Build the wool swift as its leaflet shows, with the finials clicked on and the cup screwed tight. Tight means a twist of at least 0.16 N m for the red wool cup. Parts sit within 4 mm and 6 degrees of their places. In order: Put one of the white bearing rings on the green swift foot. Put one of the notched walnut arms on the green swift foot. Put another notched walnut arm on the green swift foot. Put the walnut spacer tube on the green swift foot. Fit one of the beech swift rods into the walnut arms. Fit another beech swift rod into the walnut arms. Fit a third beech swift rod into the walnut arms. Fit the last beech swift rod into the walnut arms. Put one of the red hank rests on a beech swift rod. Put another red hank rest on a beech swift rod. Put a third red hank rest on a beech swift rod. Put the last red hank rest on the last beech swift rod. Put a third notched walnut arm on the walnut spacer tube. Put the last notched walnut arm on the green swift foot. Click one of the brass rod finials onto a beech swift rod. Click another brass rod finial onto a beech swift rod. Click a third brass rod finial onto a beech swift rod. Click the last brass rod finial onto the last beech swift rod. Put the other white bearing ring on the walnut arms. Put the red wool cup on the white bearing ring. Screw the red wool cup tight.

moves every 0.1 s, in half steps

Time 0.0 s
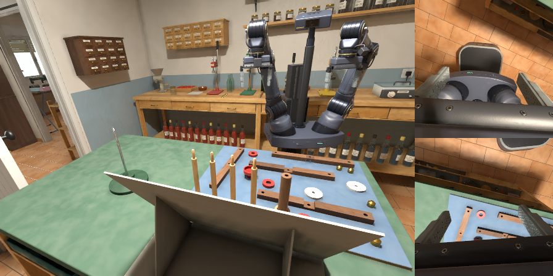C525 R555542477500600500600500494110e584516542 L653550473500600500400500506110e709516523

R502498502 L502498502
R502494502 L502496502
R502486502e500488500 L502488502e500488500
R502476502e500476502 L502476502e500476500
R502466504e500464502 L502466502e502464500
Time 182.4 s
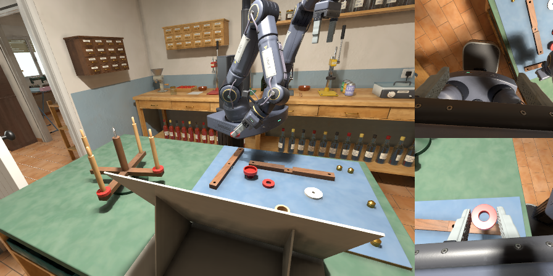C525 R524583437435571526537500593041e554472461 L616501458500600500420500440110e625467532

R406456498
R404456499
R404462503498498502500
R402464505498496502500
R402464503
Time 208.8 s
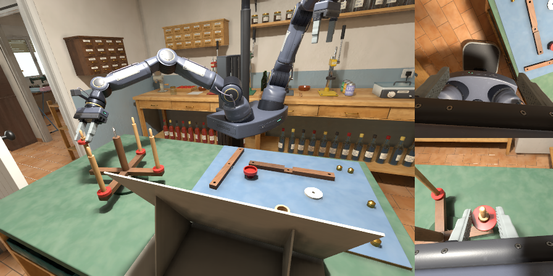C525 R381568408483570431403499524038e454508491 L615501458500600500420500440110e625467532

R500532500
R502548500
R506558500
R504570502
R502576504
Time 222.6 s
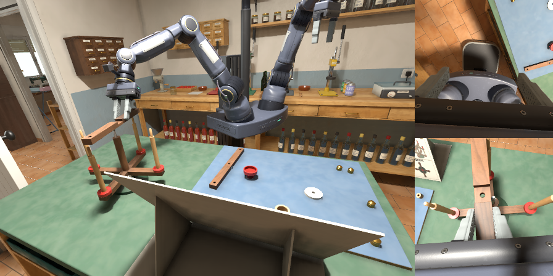C525 R420551412493582443401500512027e481477493 L615501458500600500420500440110e625466532

R490500505
R492500505
R492500505
R490500505
R490500505498500502500
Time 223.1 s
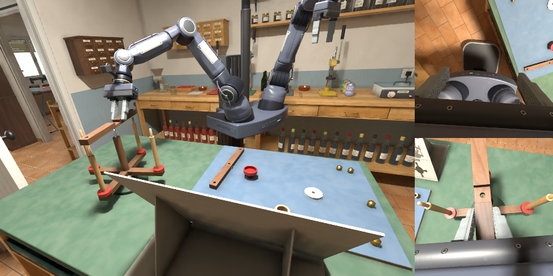C525 R417552413493582443401500512027e478479493 L615501458500600500420500440110e625466532

R492500505
R496504502
R500506502
R502508502
R502508504
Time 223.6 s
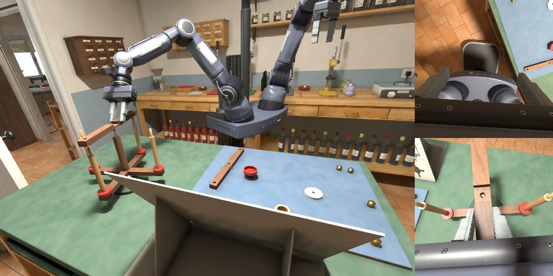C525 R415553413492581442401499512027e477480494 L615501458500600500420500440110e625466532

R502510504
R502510502
R502510502
R502508504
R502508504
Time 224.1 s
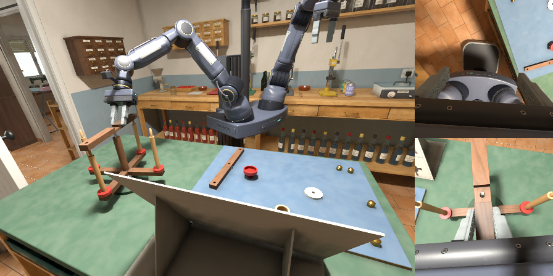C525 R415557413492581442401499512027e476481494 L615501458500600500420500440110e625466532

R502508504
R502508502
R502508502
R504508502
R504508502
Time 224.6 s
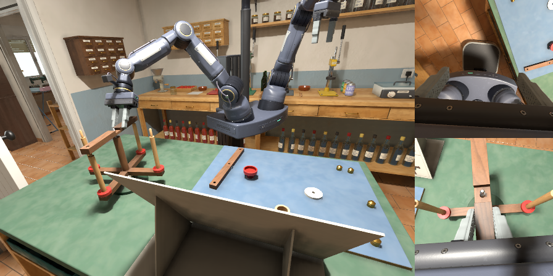C525 R415559413492581442401499512027e475482494 L615501458500600500420500440110e625466532

R502508502
R502508502
R502508502
R502506502
hold
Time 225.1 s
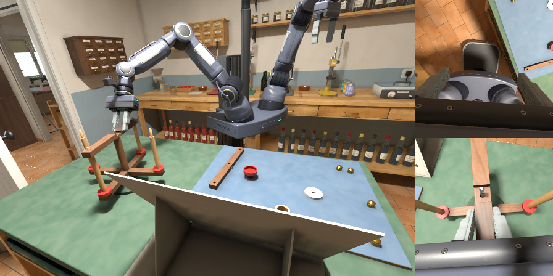C525 R415562413492581442401499512027e473483495 L615501458500600500420500440110e625466532

hold
R504500502500500498515
R504500502500500498514
hold
hold
R502498502
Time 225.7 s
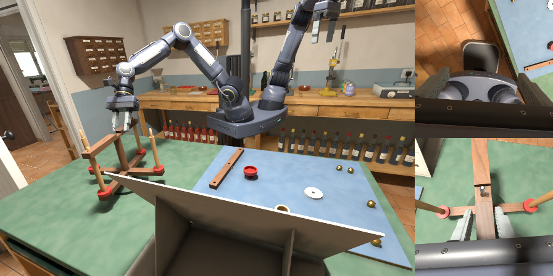C525 R416563413493582443401500513042e473483494 L615501458500600500420500440110e625466532

hold
hold
R502486506
R505470512
R509454517500492502500
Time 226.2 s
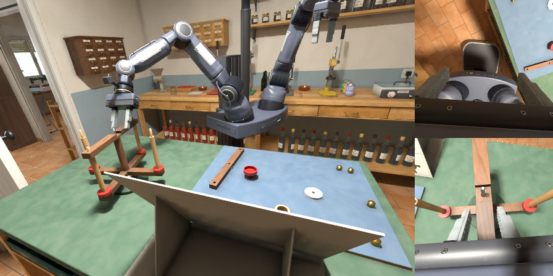C525 R416561413493582442401500512041e475481495 L615501458500600500420500440110e625466532

R515440521502480500500
R523442520504466500500
R535452516506454500505
R545470511508446501500
R549484507510442501500
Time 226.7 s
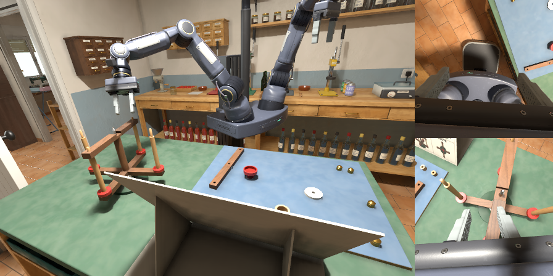C525 R424547418511584447402499478042e476480497 L615501458500600500420500440110e625466532

R548492505508442503500
R546498505508442503497
R544502505508440503500
R542506503506440506500
R538508503507442508507
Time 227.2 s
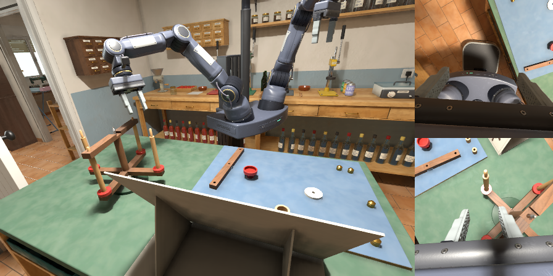C525 R435547419531588465426500433046e471485494 L615501458500600500420500440110e625466532

R538508503507442508500
R538510503505442508500
R538512503505442508500
R536510502505442510500
R534510500503442510500
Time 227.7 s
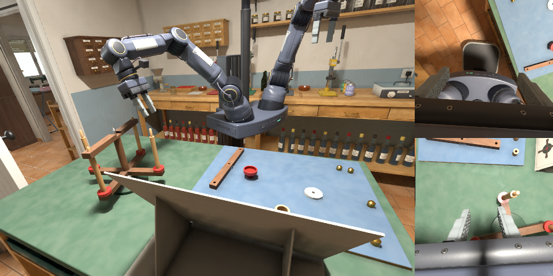C525 R446550419537593492478500402043e468488488 L615501458500600500420500440110e625466532

R532512500501442510500
R532514500499440508500
R530512500499442508500
R530512500499442510500
R532512498497440510500
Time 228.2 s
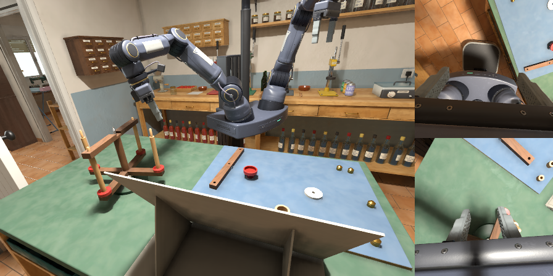C525 R454554418528596510534500406043e468489484 L615501458500600500420500440110e625466532

R532514498495442508500
R530516498494442506500
R528514496494442506500
R530514496492442507500
R530514496492442507500
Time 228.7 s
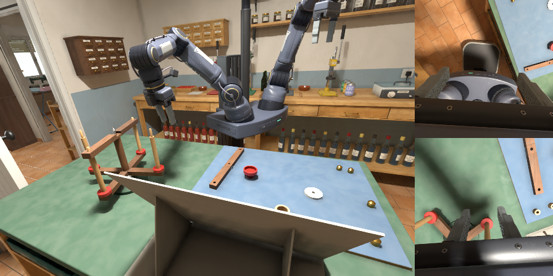C525 R462559416513598516579500439043e468489483 L615501458500600500420500440110e625466532

R530514496492442505500
R530514492492442503500
R530514492492440503500
R532514492490440501500
R532514494490442501500
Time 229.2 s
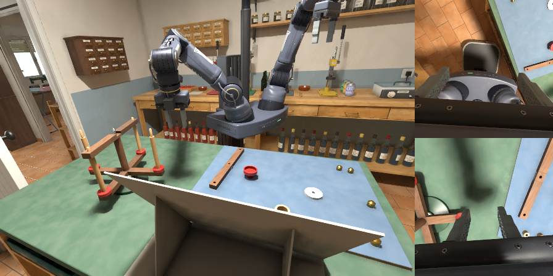C525 R470563414502599513600500491043e467490483 L615501458500600500420500440110e625466532

R532514494490442501500
R534514494492442499500
R534516494492440497500e476528502
R534518494492440497500e474534500
R534518494492444497500e478532496
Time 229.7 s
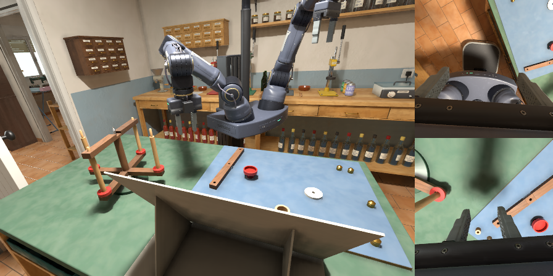C525 R478567411498600505591500541043e462496484 L615501458500600500420500440110e625466532

R536518494494442494500
R536518496494442494500
R534518496494442494500
R534518496496442494500
R532518496495440492500e479544483
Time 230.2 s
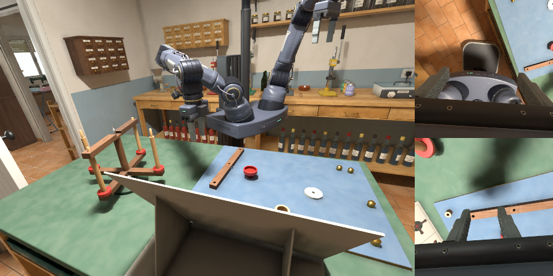C525 R488573409503600499551500586043e456505481 L615501458500600500420500440110e625466532

R532520498495440492500e479548481
R532520498497442492500e483544479
R532518500499442492500e486542475
R532518500499442492500
R532520500499442492500
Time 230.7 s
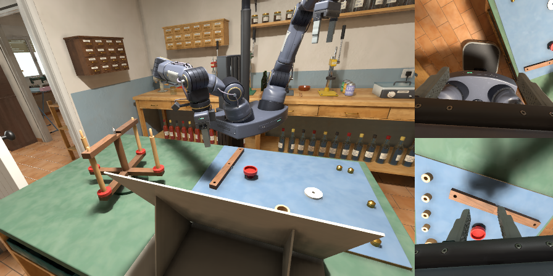C525 R497579408511599501496500600043e452517475 L615501458500600500420500440110e625467532

R530520502501442492500
R530520502503442492500
R528522502503442492500e497542462
R526526504503442492500e499544462
R528530506504442494500e503540462
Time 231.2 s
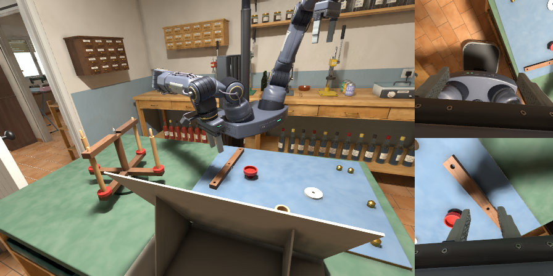C525 R505586408516598511444500583043e451527466 L615501458500600500420500440110e625466532

R530536506506442494500e509540455
R526544506506446496500e509542457
R523552508504456496500
R517550509502472498500
R509540507502486500500
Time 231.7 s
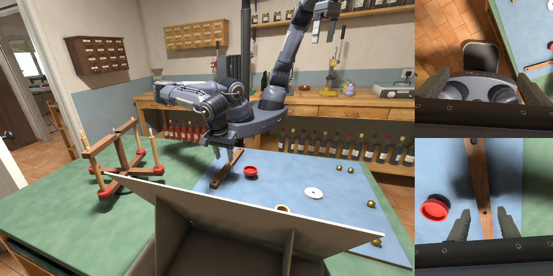C525 R512599409512597522414500550043e453538455 L615501458500600500420500440110e625466532

R504524506
hold
hold
R500498502
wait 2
R498498502
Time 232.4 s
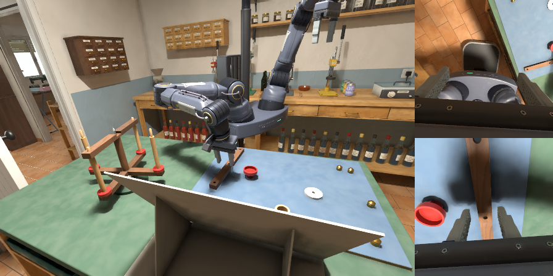C525 R512602409512597523413499548043e454540455 L615501458500600500420500440110e625466532

hold
hold
R502518506500500498500
R503536508
R503540508
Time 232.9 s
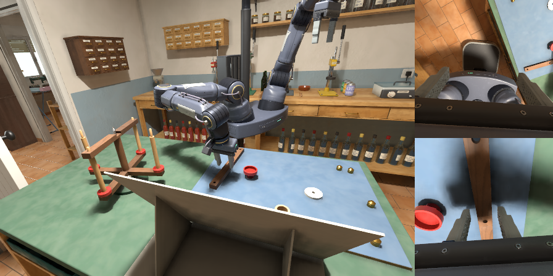C525 R512606410513597523413500548043e453542455 L615501458500600500420500440110e625466532

R505534510e500510498
R504520506498500500500e500498500 Le500500498
R502506504
hold
R500496502500500500460
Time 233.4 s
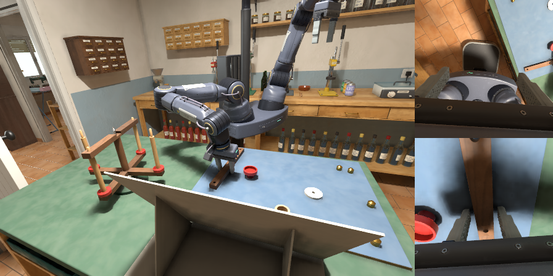C525 R513612411513597522413500548043e453543455 L615501458500600500420500439110e625466532

R500498502500500500460
R500498502500500500460
hold
R500498502500500500467
hold
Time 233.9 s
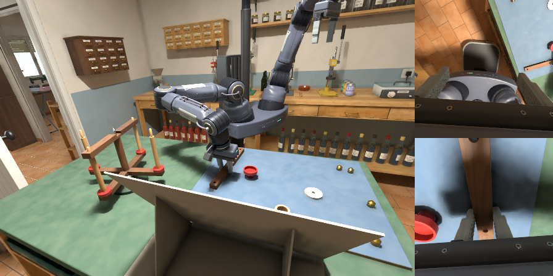C525 R513612411513597523413500548027e453543455 L615501458500600500420500440110e625466532

hold
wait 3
R500482504
R496460504500502500500
R488438505500512500500
R480426503500524500500
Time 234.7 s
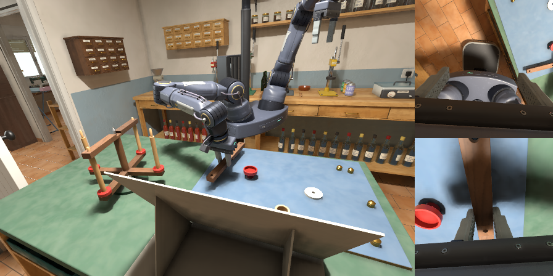C525 R511602411514597522416500554027e453538457 L615501458500600500420500440110e625466532

R472426504500538500500
R470432502500550500500e487462549
R472442502500558500500
R476450502500558500500
R476452502500560500500
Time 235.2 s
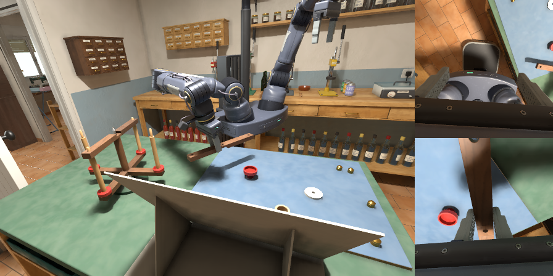C525 R503586411522597512452500588027e450526470 L615501458500600500420500440110e625467532

R476452502500560498500
R472452502500558498500e499470548
R470452500500558500500
R468452500502560500500
R468452502502560500500
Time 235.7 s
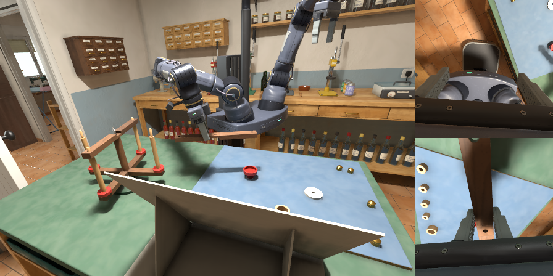C525 R495573410526597498508500600027e451516483 L615501458500600500420500440110e625466532

R468454502500558500500
R466454502500558500500e513466545
R466456502500558500500
R464458502500558500500
R464456502500560500500
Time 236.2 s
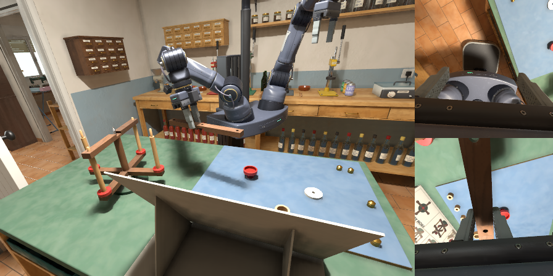C525 R485561411521597485560500580027e456504495 L615501458500600500420500440110e625466532

R462456503500560500500
R460456503500560500500e526466530
R462458505500558500500
R460458505500560500500
R458460505500560500500
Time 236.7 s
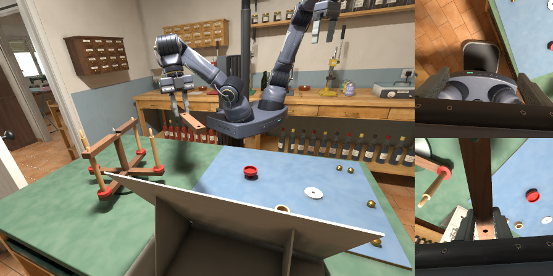C525 R474550411509597476594500534027e464494503 L615501458500600500420501440110e625467532

R456462505500560500500
R456464507500558500500e531470510
R457466509498558500500
R455468509498558500500
R453468509500558500500
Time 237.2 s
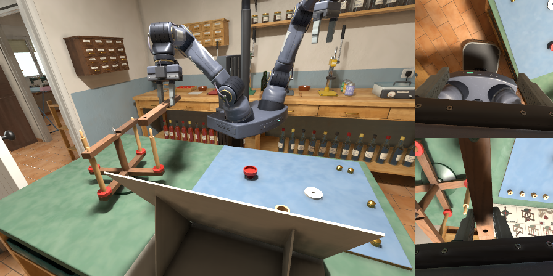C525 R462541412495597474598499478027e474484506 L615501458500600500420500440110e625467532

R453470511500558500500
R451472511500560500500e531472486
R449476510500560500500e529474480
R449482510500560500500e530474472
R447484512500560500500e532476468
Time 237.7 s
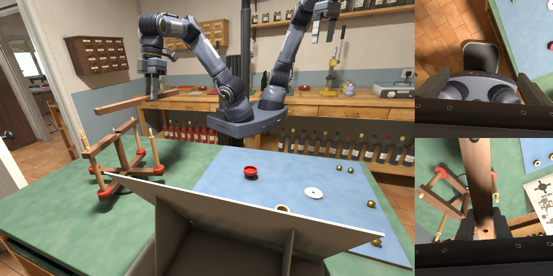C525 R449535415484597481574499433027e483476501 L615501458500600500420500440110e625466532

R445490512500560502500e531478460
R445496512500558502500e529482454
R447504512500560500500e525486448
R451512513500558500500e515492451
R451524511500556502500e495504458
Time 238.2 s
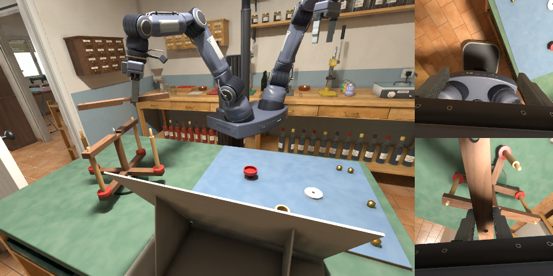C525 R433537418476597495520500402027e489472488 L615501458500600500420500440110e625466532

R453536511498554502500
R459550509498546502500
R468556508500534500500
R480550507500520500500
R490536507500508502500
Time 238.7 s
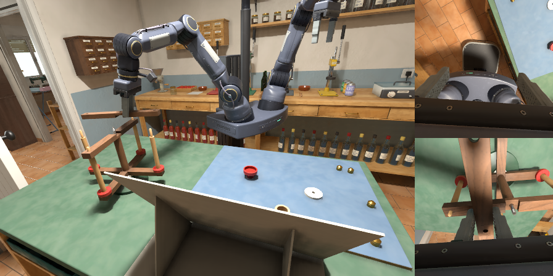C525 R424550419475597503488500401027e480478483 L615501458500600500420500440110e625466532

R498520506
R500504504500500500500
hold
hold
R499498484
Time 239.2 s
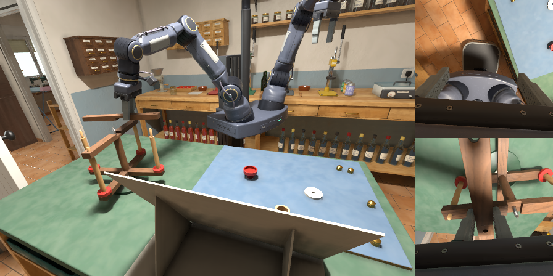C525 R423552419475597503487500401027e479479483 L615501458500600500420500440110e625466532

R498498464
R497500450500500502500
R494498446498498504500
R495498452
R498498466
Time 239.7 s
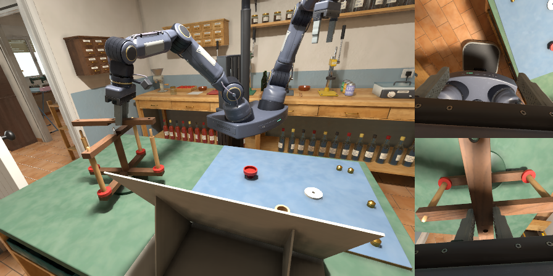C525 R422552406474596503488499401027e472486475 L615501458500600500420500440110e625466532

R499498482
R500498496
hold
hold
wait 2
R502502502
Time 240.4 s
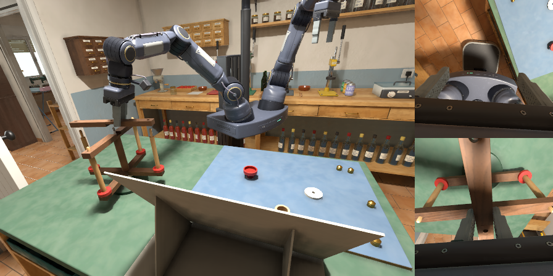C525 R422552404473596502488499401027e471488473 L615501458500600500420500440110e625466532

R502506504
R500508504
R500508504
R502508504
R500508504
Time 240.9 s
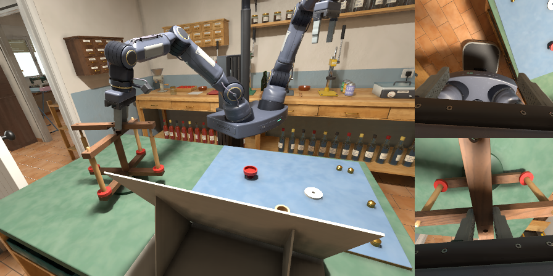C525 R422555404473596502488499401027e470488473 L615501458500600500420500440110e625466532

R500508502
R500508500
R500508502
R502508502
R502508502
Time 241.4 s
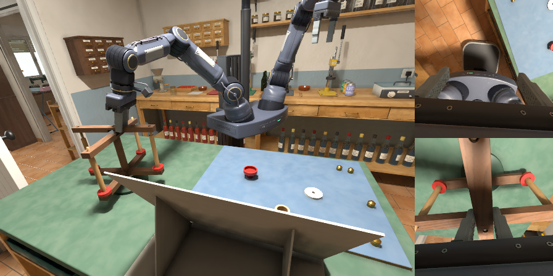C525 R422558404473596503488499401027e470489473 L615501458500600500420500440110e625466532

R502508502
R502510502
R502510502500502498500
R502510502
R502510504500500498500
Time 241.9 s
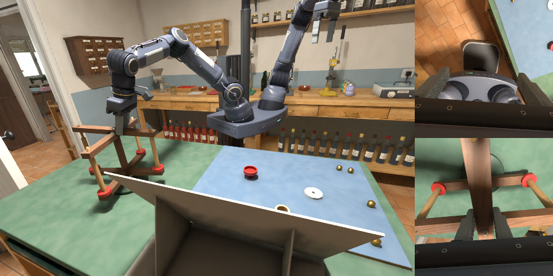C525 R422560404473596503487499401028e469490473 L615501458500600500420500440110e625466532

R500498502500500500500
R502496502
hold
hold
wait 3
R504498504504498502500
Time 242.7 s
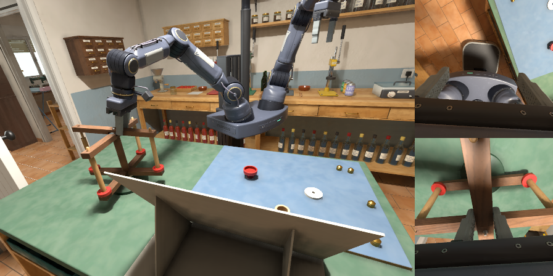C525 R422560404473596504487500401027e469490473 L615501458500600500420500440110e625466532

R506498506506498504500
R506500504506500504500
R506500504
R504502502504500500500
R502502502502500500500
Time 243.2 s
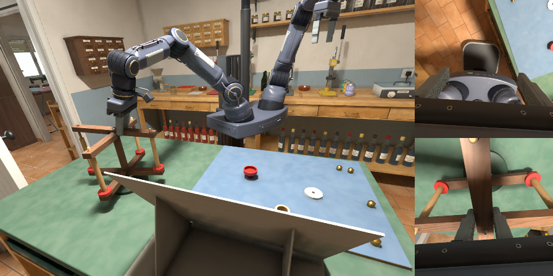C525 R422561404471595508487504401027e469491471 L615501458500600500420500440110e625466532

R502502500
R500502498
R500502498496500496500
R502502500490500495500
hold
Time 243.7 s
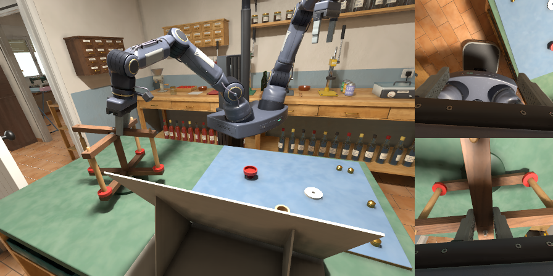C525 R422561404472596504487500401027e469491472 L615501458500600500420500440110e625466532

R502504502
hold
hold
R504500502496498500500
R506500500492498503500
R506500500494500502500
